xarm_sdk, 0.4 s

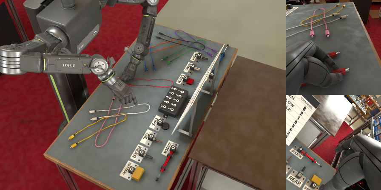R 498 -275 376, 0 0 -100, 100 0 0, 61, tips 13 -11 103, 13 89 104, 5 37 63, -9 34 56, -18 32 50. L 230 97 12, -54 -23 -81, -39 92 0, 0, tips 13 -31 105, 14 -50 106, 5 -36 61, -8 -34 54, -18 -33 49. Base. Camera 948 -920 1381, -31 54 -78, 89 46 -3
right.set_servo_cartesian([497.7, -275.3, 376.3, -179.9, -0.1, 90.0])
right.set_gripper_position(641)
right.move_thumb(12.7, -10.6, 103.2)
right.move_index(13.0, 88.8, 103.9)
right.move_middle(4.8, 36.8, 62.6)
right.move_ring(-8.6, 33.9, 55.6)
right.move_little(-18.1, 32.4, 49.8)
left.set_servo_cartesian([229.8, 97.2, 12.4, 179.8, -35.8, -156.9])
left.set_gripper_position(0)
left.move_thumb(13.2, -31.1, 104.5)
left.move_index(14.5, -49.9, 105.8)
left.move_middle(5.2, -36.4, 61.2)
left.move_ring(-8.3, -33.7, 54.3)
left.move_little(-17.7, -32.9, 49.1)
base.move(0.0, 0.0, 0.0)

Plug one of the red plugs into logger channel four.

right.set_servo_cartesian([497.7, -275.1, 376.5, -179.9, 0.0, 90.0])
right.set_gripper_position(640)
right.move_thumb(12.5, -10.3, 103.3)
right.move_index(13.8, 89.0, 104.3)
right.move_middle(4.7, 36.2, 63.0)
right.move_ring(-8.7, 33.9, 56.0)
right.move_little(-17.9, 32.4, 49.7)
left.set_servo_cartesian([242.2, 93.4, 46.1, 180.0, -35.6, -156.9])
left.move_thumb(15.7, -49.0, 97.2)
left.move_index(16.5, -31.4, 98.5)
left.move_middle(5.2, -36.4, 58.2)
left.move_ring(-8.3, -33.7, 51.1)
left.move_little(-16.7, -32.9, 47.2)
base.move(-0.1, 0.0, 0.0)
